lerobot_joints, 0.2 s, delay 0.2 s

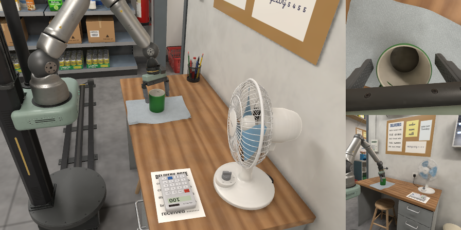R joints -36 37 -38 117 17 28 57, 512 -16 74, 10 -24 -97, -92 -40 0, 110. Torso joints 471. Base. Camera 279 -1102 709, 23 80 -55, 97 -25 4
{"j1.pos": -35.5, "j2.pos": 37.4, "j3.pos": -37.9, "j4.pos": 117.1, "j5.pos": 16.8, "j6.pos": 28.0, "j7.pos": 56.5, "grip.pos": 100, "t1.pos": 470.8, "forward.pos": 0.0, "left.pos": 0.0, "turn_left.pos": 0.0}

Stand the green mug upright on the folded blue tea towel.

{"j1.pos": -43.2, "j2.pos": 30.5, "j3.pos": -44.7, "j4.pos": 116.7, "j5.pos": 11.7, "j6.pos": 36.1, "j7.pos": 60.9, "grip.pos": 100, "t1.pos": 470.8, "forward.pos": 0.0, "left.pos": 0.2, "turn_left.pos": 0.0}
